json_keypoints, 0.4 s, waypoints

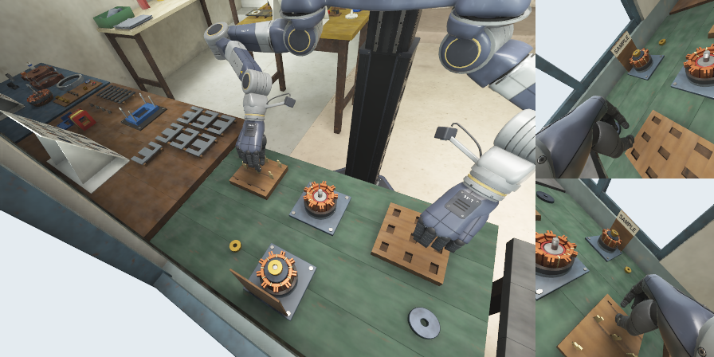R 420 -201 899, 10 3 -99, 96 25 10, 5, tips 15 33 125, 15 61 125, 6 43 74, -10 41 66, -21 39 60. L 462 253 932, 0 0 -100, -91 43 0, 5, tips 15 -33 124, 16 -61 125, 7 -44 74, -10 -40 66, -22 -39 60. Base. Camera 780 165 1441, -46 -45 -77, -53 83 -17
{"right": {"points": [408.2, -204.9, 1018.0, 407.8, -204.4, 897.3, 431.7, -198.1, 899.8], "thumb": [15.1, 32.6, 124.6], "index": [15.4, 61.5, 125.4], "middle": [6.1, 43.4, 74.3], "ring": [-9.7, 40.7, 66.3], "little": [-21.3, 39.4, 59.6]}, "left": {"points": [462.4, 253.6, 1051.8, 451.0, 258.7, 931.8, 473.1, 248.3, 931.7], "thumb": [15.4, -32.8, 124.1], "index": [15.6, -61.1, 125.3], "middle": [6.7, -43.6, 74.3], "ring": [-9.8, -40.3, 66.0], "little": [-21.5, -39.1, 59.5]}, "base": [0.0, 0.0, 0.000]}

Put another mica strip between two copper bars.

{"right": {"points": [390.5, -289.2, 1008.4, 391.5, -289.3, 887.8, 416.2, -291.2, 890.6], "thumb": [15.3, 32.6, 124.6], "index": [15.3, 61.4, 125.4], "middle": [6.0, 43.4, 74.4], "ring": [-9.7, 40.7, 66.4], "little": [-21.1, 39.5, 59.7]}, "left": {"points": [462.4, 253.7, 1051.7, 450.7, 259.0, 931.8, 473.4, 248.3, 931.7], "thumb": [15.5, -33.2, 124.1], "index": [16.0, -60.6, 125.3], "middle": [6.6, -43.7, 74.3], "ring": [-9.8, -40.4, 65.6], "little": [-21.4, -39.1, 59.5]}, "base": [-0.2, 0.2, 0.000]}
